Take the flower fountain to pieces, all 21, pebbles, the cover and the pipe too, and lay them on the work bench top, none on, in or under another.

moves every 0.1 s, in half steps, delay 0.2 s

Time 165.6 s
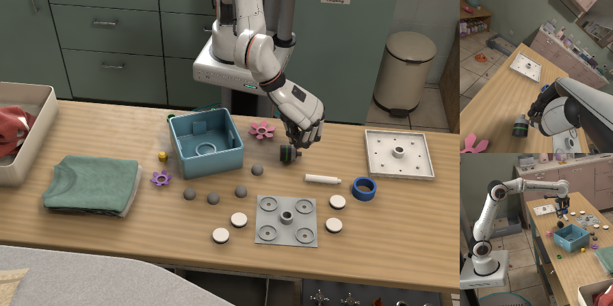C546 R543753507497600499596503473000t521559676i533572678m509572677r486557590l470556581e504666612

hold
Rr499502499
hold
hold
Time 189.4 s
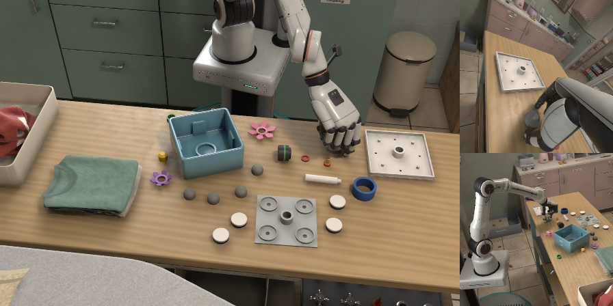C546 R573769520500600500564500423036t521527676i521607678m509562604r486557591l469557581e512660629

R498494502l501500502
R498478502
R498456502t500497500i500501500l501499501
R498434502
R496418500500502500500i500501500
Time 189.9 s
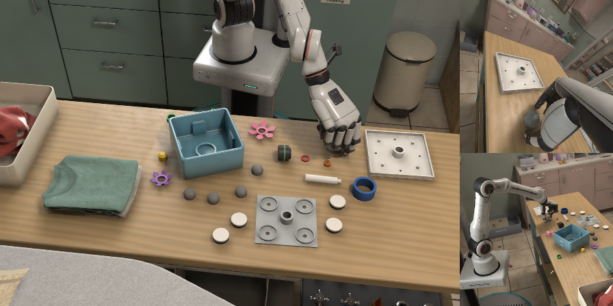C546 R573767520500600500564500423036t521527676i521607678m509561605r486557594l470556584e512660629

R484422501502508498500
R466434504502514496500
R443434506505522492500
R429426507505528490500
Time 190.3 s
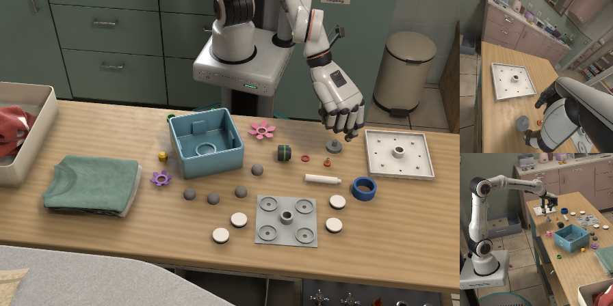C546 R571752520501600500562500421039t521525676i521608678m508562605r486557594l470556584e510658635

R423424507505532492500
R421424506507534492500
R421422506507532492500
R423422507505532492500
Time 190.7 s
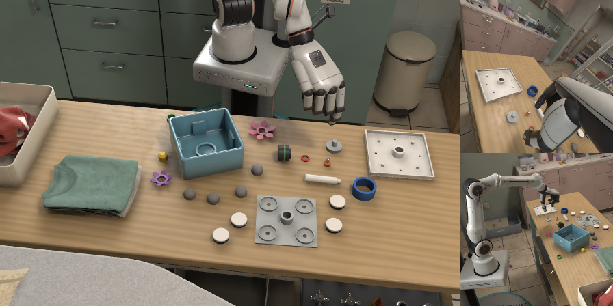C546 R558737521508600502545498411039t521525676i521608678m508562605r486557594l470556584e505656645

R429428507505530492500
R441442508504524494500
R466466504504514498500
hold
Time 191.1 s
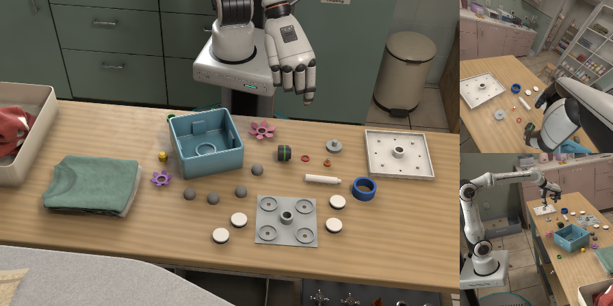C546 R542721522516599502522499403039t521524676i521608678m508562605r486557594l470556584e502655654

R500500500
hold
hold
R498500502
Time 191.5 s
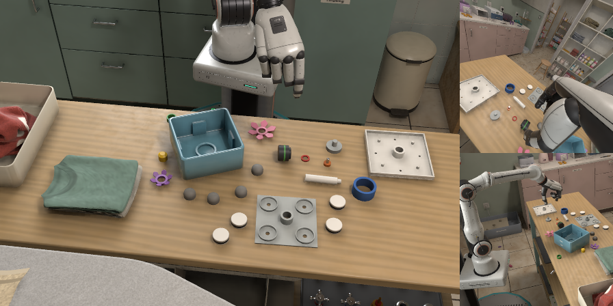C546 R538717522517598503516500401039t521524676i521608678m508562605r486557594l470556584e501655655

hold
hold
hold
hold
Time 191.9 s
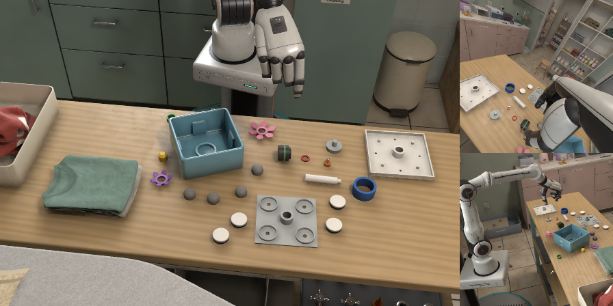C546 R538717522517599503516500401039t521524676i521608678m508562605r486557594l470556584e501655655

hold
hold
hold
hold
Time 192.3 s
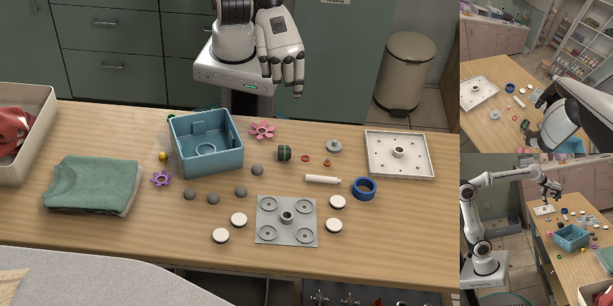C546 R538717522517599503516500401039t521524676i521608678m508562605r486557594l470556584e502655655

done
